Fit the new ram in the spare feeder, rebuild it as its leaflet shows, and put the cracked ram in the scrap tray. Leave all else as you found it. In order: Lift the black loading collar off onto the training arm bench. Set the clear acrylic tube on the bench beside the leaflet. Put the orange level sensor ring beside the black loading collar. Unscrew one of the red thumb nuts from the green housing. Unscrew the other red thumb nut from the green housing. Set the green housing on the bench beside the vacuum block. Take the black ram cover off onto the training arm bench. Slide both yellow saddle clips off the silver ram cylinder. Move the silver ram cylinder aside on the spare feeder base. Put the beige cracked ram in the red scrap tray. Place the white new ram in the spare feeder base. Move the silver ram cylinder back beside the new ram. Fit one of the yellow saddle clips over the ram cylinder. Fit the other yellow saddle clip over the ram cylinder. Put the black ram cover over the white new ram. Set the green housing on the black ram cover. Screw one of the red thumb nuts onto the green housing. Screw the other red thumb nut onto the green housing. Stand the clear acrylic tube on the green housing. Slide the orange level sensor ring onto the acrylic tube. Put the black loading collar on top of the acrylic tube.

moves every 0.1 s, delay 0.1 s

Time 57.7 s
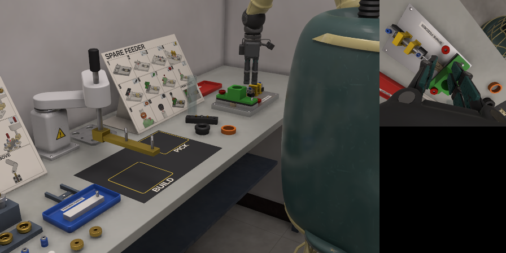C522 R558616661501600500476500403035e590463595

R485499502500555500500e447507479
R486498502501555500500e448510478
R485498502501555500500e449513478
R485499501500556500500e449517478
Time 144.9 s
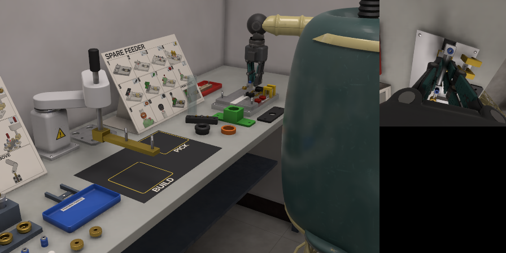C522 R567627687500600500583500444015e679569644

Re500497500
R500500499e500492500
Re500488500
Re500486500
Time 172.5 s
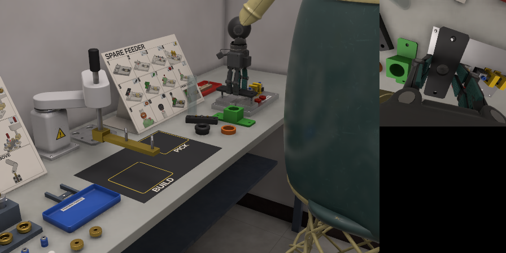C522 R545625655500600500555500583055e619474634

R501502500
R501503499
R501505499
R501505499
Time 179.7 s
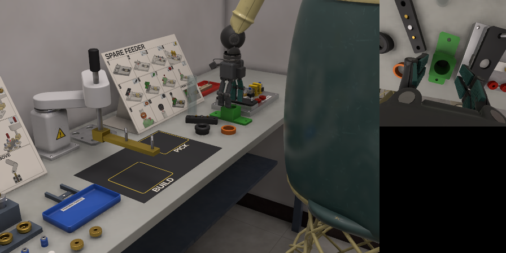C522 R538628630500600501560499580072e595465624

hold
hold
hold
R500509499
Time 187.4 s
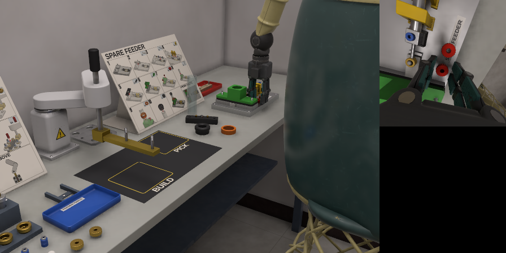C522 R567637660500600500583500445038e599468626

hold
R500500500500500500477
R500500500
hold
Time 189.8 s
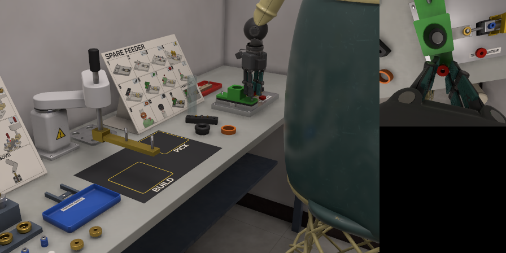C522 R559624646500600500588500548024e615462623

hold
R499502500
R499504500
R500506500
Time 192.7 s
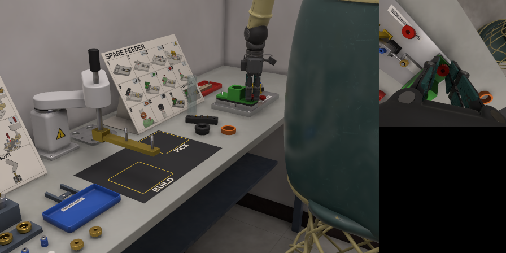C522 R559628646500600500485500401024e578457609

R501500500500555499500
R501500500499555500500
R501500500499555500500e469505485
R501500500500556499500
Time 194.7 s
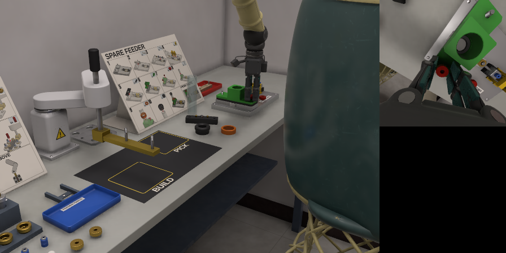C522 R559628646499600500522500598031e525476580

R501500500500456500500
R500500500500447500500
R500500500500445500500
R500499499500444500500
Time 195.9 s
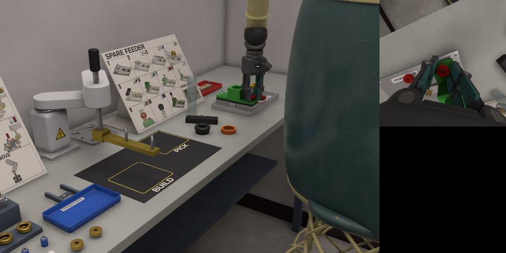C522 R559628646500600499409500459032e563459602

R500500499500445500500
R500500499500445500500
R499499499500445500500
R500499500500445500500e521499509
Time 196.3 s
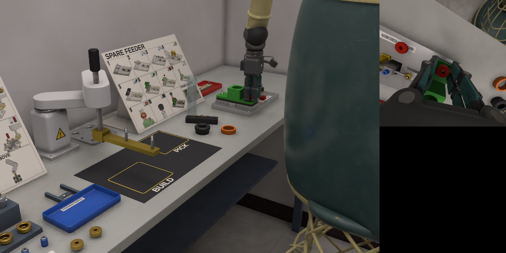C522 R559629646500600499470500405031e575458608

R500500499500445500500
R500500499500446500500
R500499500500446500500
R500499500500445500500
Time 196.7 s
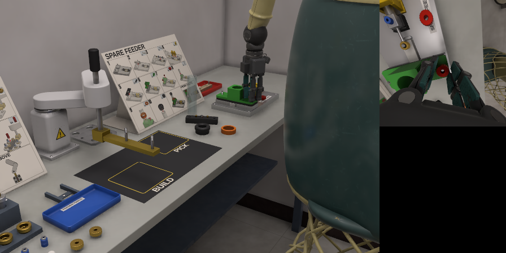C522 R559628646501600500551500414031e585458613

R500500499500445500500
R500500499500445500500e530505514
R500500499500446501500
R500499500500446501500
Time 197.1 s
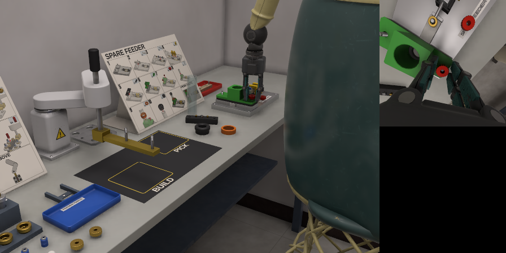C522 R559628646501600500598499480031e597460619

R500500500500449500500e534511515
R500500500500468500500
R499500499500489500500
R499499499
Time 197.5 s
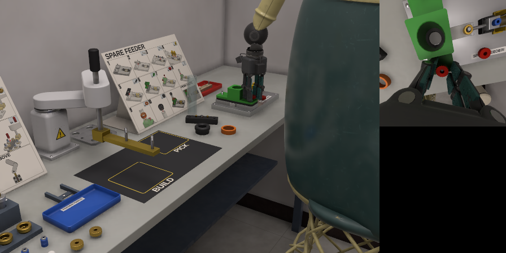C522 R559628646500600500589500547031e611464625

hold
R500499499500500500483
R500500499
hold
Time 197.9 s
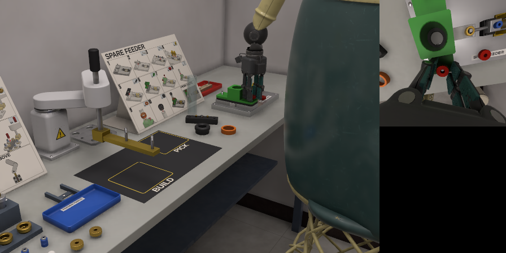C522 R559628646500600500588500548025e611464625

hold
R500500500500504500500
R500500500500524500500
R500500500500544500500
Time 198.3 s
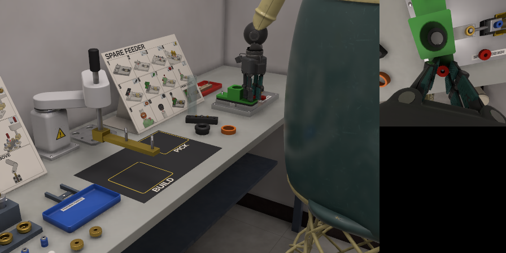C522 R559628646500600500589500546024e611464625

R500500499500554499500
R500500499500556499500
R500500500500556499500
R501500500500555499500
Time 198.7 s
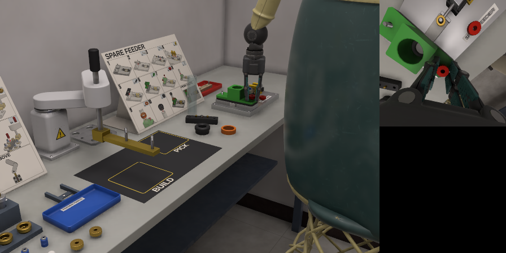C522 R559628646500600500597500474024e598460619

R500500500500555499500
R500499500500555499500
R500499500500555499500e469498485
R500499500500555499500
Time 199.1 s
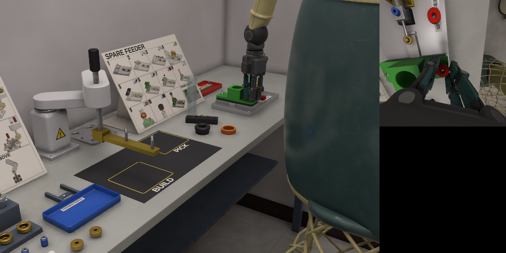C522 R559628646500600500545500411024e586458613

R500499500500555499500
R500500500499555499500
R500500500499555499500
R501500500500555499500
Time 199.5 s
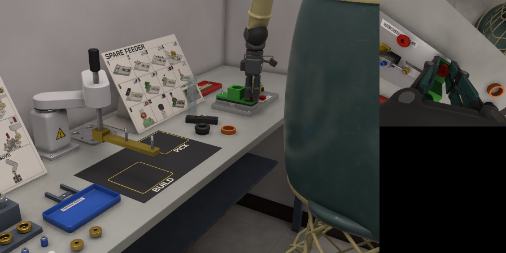C522 R559628646500600500465500407024e575458608

R501500500500555500500e471503485
R501500500500555500500
R501499500500555499500
R500499500500555499500
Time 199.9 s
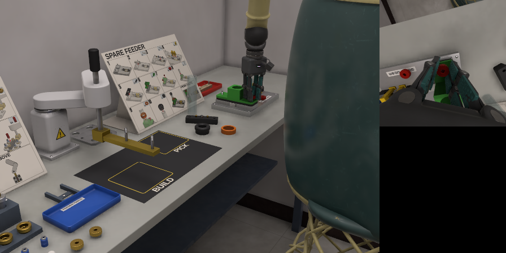C522 R559628646499600500407499464024e563459602

R500499500500555500500
R501499500500555499500
R501499500500555499500
R500499500500555500500
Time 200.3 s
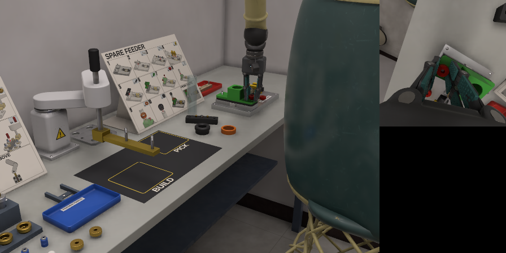C522 R559628646499600500411499545024e549463594

R500499500500555499500e457522476
R500499501500555499500e457525476
R500499501500555499500
R500499501500551499500e468523480
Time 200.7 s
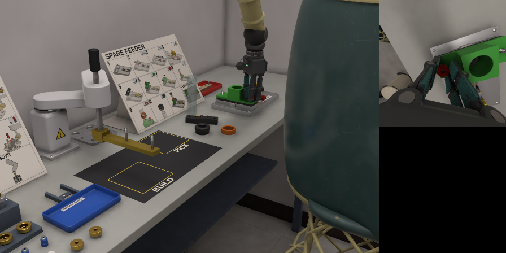C522 R559628646499600500473500596024e532471585

R500500500500532500500
R500500500500511500515
R501500500500501500507
hold
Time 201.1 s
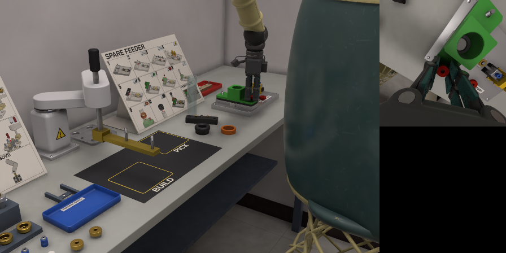C522 R559628646499600500522500597027e525477580

R500500499
R500500499500496500500
R500500500500477500500e508494505
R500499500500456500500
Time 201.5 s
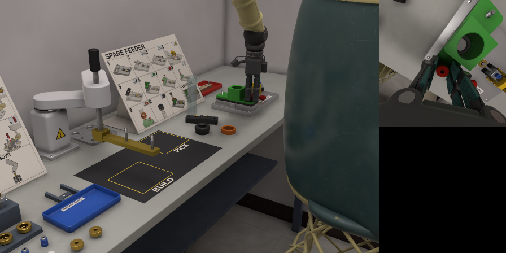C522 R559629646499600500520500598031e525476580

R500499500500446500500
R501499499500445500500
R500499499500445500500
R500499499500444500500e534483519
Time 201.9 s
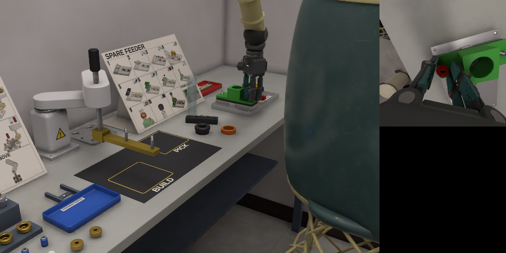C522 R559629646499600500449500586031e537469587

R500500500500444500500
R500500500500445500500
R500499500500445500500
R500499500500445500500
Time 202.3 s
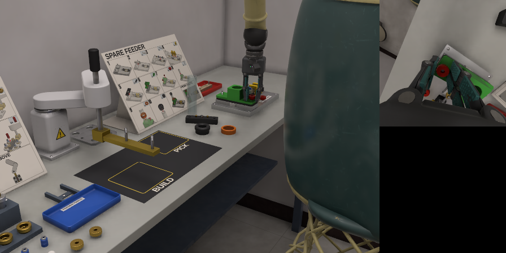C522 R559629646500600499402500520031e552462596

R500499499500445500500
R499500499500445500500
R500500500500445500500
R500500499500446500500
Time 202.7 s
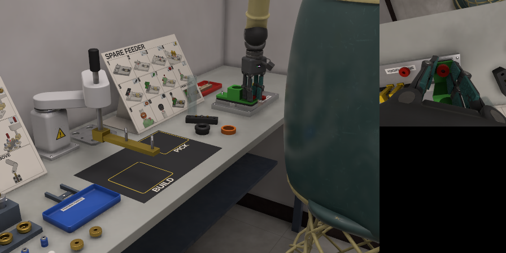C522 R559629646500600499420500440031e566459603

R500499499500446500500
R499499499500445500500e522499511
R500500500500445500500
R500500500500445500500
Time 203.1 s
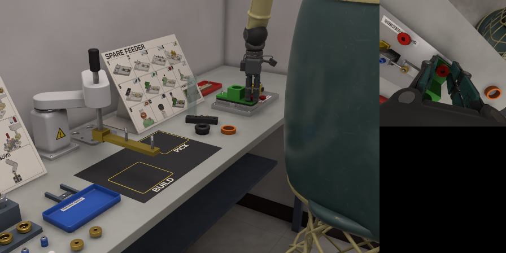C522 R559628646501600500490500400031e576458609

R500500499500445500500
R500499499500445500500e524502510
R500499499500445500500
R500500500500446501500
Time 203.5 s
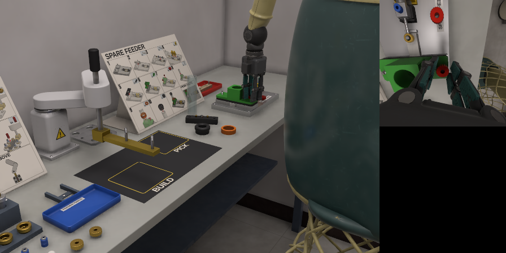C522 R559629646501600500568499426031e587458614

R500500500500446501500e530505514
R500500500500445500500
R499500499500445500500
R499500500500449500500
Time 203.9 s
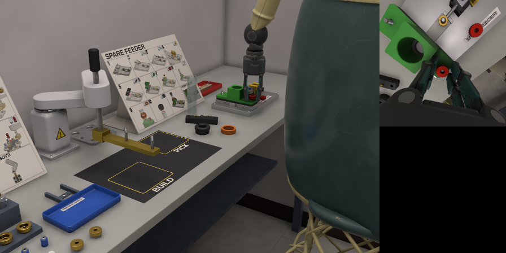C522 R559629646500600500600500500031e600461620

R501500500500468500500
hold
R499499499500499500500
hold
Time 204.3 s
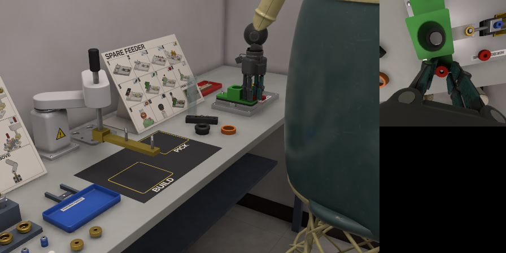C522 R559629646500600500588500548031e610464625

R500499499500500500484
hold
hold
hold
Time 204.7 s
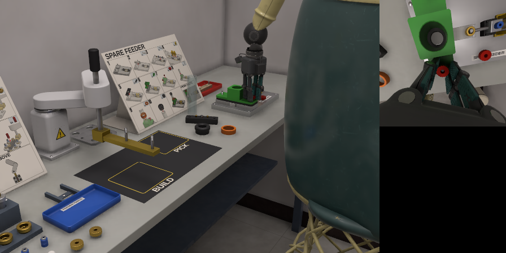C522 R559629646500600500588500548024e610464625

R500500500500504500500
R500500500500524500500
R500500500500544500500
R500500500500554499500
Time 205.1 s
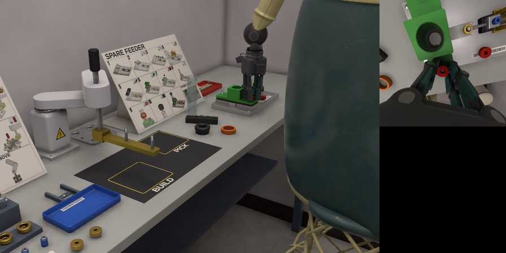C522 R559629646500600500594500534024e607463624

R500500500501556499500
R500500500501555499500
R500500500500555499500
R500500500500555499500
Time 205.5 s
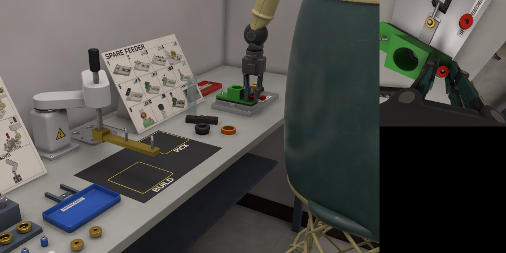C522 R559629646500600500589500455024e594459617

R500500500500555499500e467497485
R500499500500555499500
R499499500500555499500
R500499500500555499500
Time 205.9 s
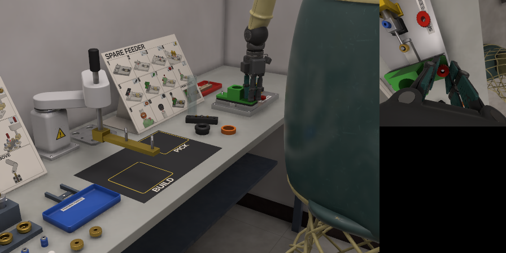C522 R559629646500600500526500403024e582458611

R500499500500555499500
R500500500500555499500
R500500500500555499500
R500500500500555500500
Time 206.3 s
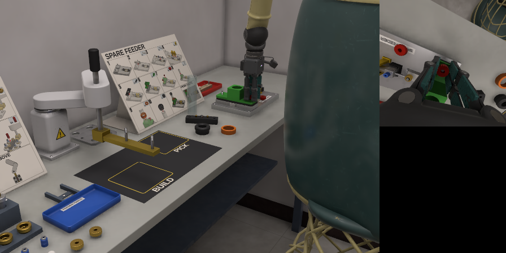C522 R559629646500600500446500416024e571458606

R500500500500555500500e468505484
R500499500499555500500
R500499500499555500500
R500499500500555499500
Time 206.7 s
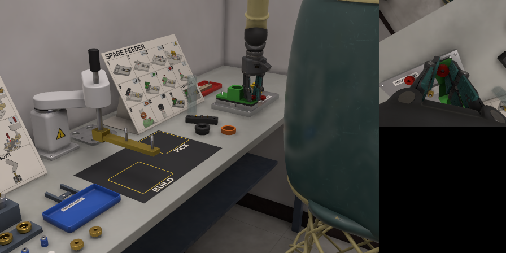C522 R559629646499600500401499484024e559460600

R501499500500555499500
R500499500500555499500
R501499500500555499500e457520476
R501499500500555499500
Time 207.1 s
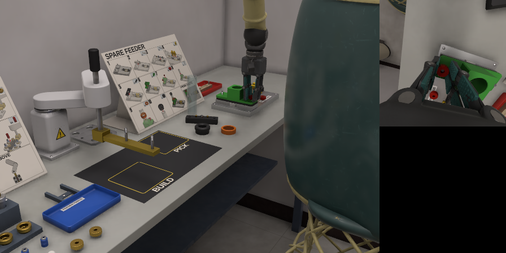C522 R559629646499600500422500562024e544465592

R501499500500555499500
R501499500500555499500e462525477
R501499500500551499500
R501500500500532499500
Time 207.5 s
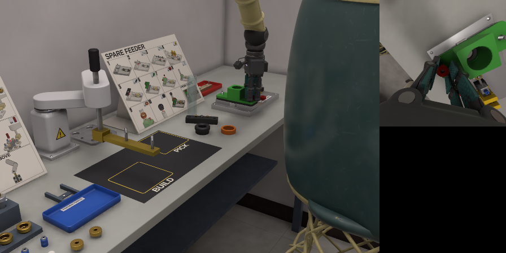C522 R559629646499600500494500600024e529474582

R501500500500511499514
R501500500500501499507
hold
hold
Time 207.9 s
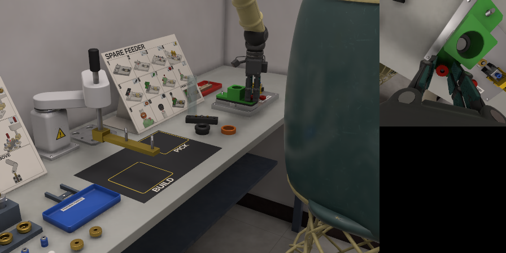C522 R560629646499600500522500598036e524477580

R500500499500496500500
R500500500500477500500e509493506
R500500500500456500500
R500500500500446500500
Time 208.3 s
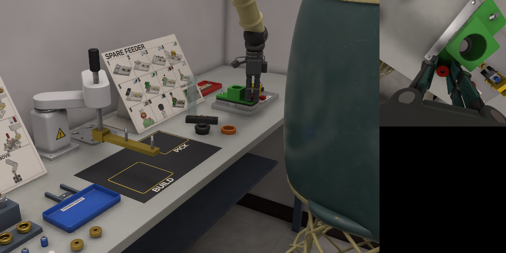C522 R559629646500600500508500600031e525476581

R501499500500445500500e532480519
R500499499500445500500
R499499499500444500500
R500499500500445500500
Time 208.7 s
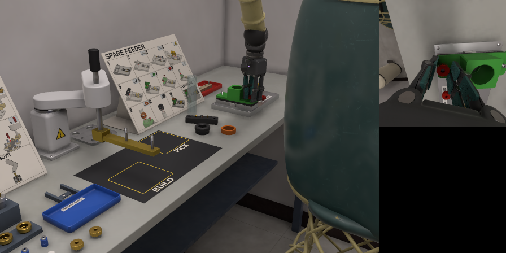C522 R559629646499600500432500574031e539467589

R501499500500445500500
R500500499500445500500
R499500499500445500500
R500499500500445500500
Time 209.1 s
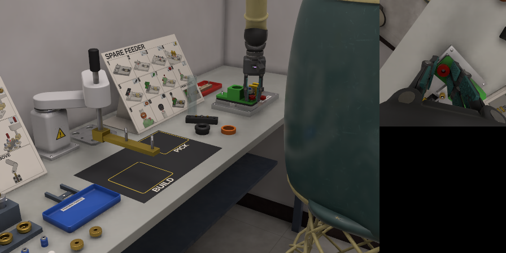C522 R559629646500600500400500499031e556461598

R500499500500445500500e524496512
R500500499500445500500
R499500499500445500500
R500499500500446500500
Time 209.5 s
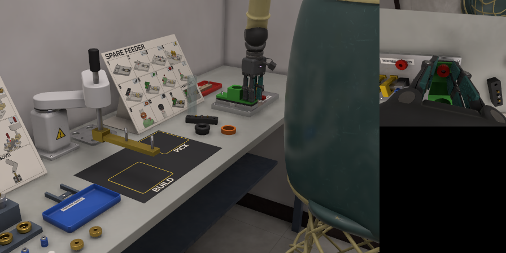C522 R559629646500600499434499425031e568459605

R500500500500446500500
R500500499500445500500
R500499499500445500500
R500499499500445500500
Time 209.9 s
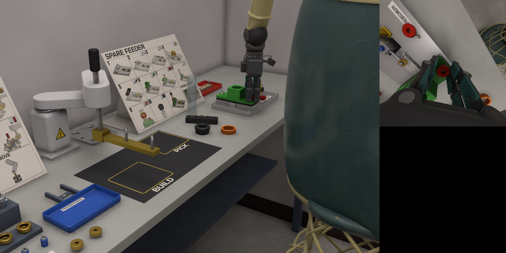C522 R559629646500600499511499401031e578458610

R500500500500445500500
R500500500500445500500e523502511
R500500499500446500500
R500499499500445501500
